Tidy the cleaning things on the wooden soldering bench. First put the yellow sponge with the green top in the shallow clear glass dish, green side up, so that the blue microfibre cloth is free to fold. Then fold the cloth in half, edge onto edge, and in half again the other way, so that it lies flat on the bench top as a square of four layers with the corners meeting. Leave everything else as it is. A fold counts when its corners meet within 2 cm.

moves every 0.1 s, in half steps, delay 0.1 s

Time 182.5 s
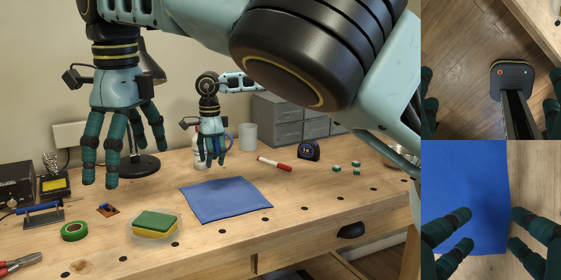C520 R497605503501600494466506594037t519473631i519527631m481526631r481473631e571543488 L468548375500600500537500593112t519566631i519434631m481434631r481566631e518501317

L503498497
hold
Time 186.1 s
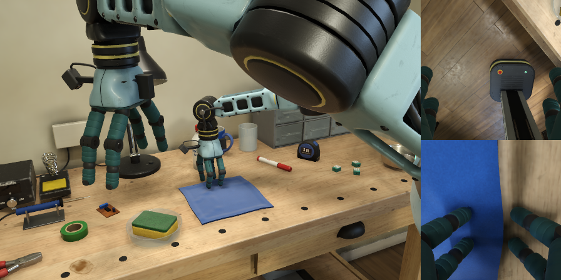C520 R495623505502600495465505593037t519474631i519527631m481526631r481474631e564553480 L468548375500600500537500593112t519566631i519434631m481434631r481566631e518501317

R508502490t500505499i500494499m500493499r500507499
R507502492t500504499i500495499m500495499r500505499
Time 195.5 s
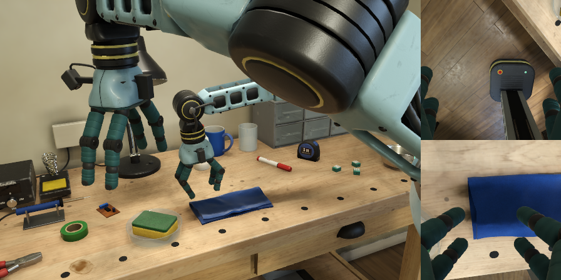C520 R490608465510599504593489535050t519467631i519533631m481533631r481467631e560543476 L468548375500600500537500593112t519566631i519434631m481434631r481566631e518501317

R503520497
R502542494
R503558493500498500500
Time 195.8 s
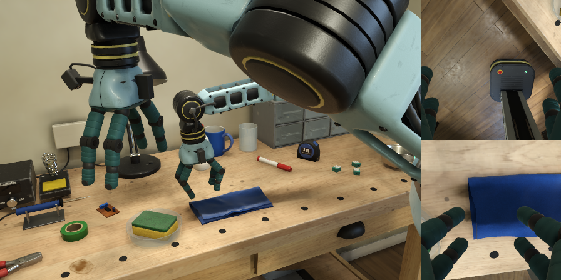C520 R490609465510599504593489535050t519467631i519533631m481533631r481467631e560543476 L468548375500600500537500593112t519566631i519434631m481434631r481566631e518501317

R503560493
R504556495
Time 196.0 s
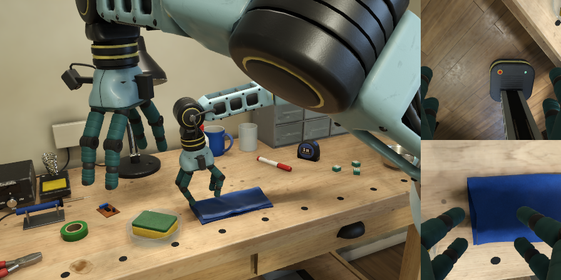C520 R490614465510599504593489536050t519467631i519533631m481533631r481467631e559546475 L468548375500600500537500593112t519566631i519434631m481434631r481566631e518501317

R503550497
R504534500
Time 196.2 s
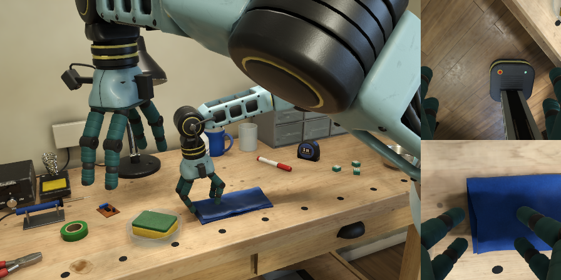C520 R490619464510599504592489536050t519467631i519533631m481533631r481467631e559548474 L468548375500600500537500593112t519566631i519434631m481434631r481566631e518501317

hold
hold
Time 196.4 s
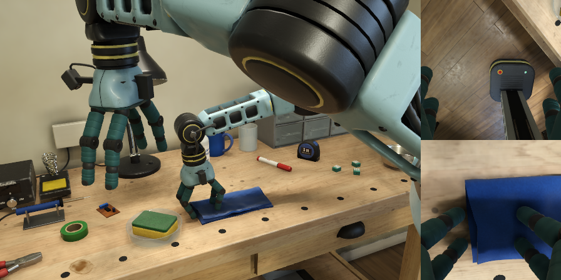C520 R490622464510599504592489536050t519467631i519534631m481533631r481467631e559550473 L468548375500600500537500593112t519566631i519434631m481434631r481566631e518501317

Rt500499500
hold
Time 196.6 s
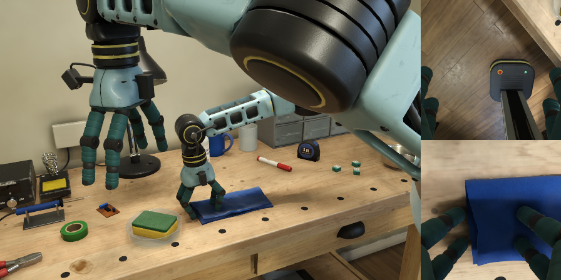C520 R490622464510599504593489536050t519467631i519534631m481534631r481467631e559550473 L468548375500600500537500593112t519566631i519434631m481434631r481566631e518501317

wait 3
Rt500502500i500496499m500497499r500503500
R506502500501500498500t500505499i500491498m500491498r500508499
R510502502502500496500t500506500i500490499m500491499r500509499
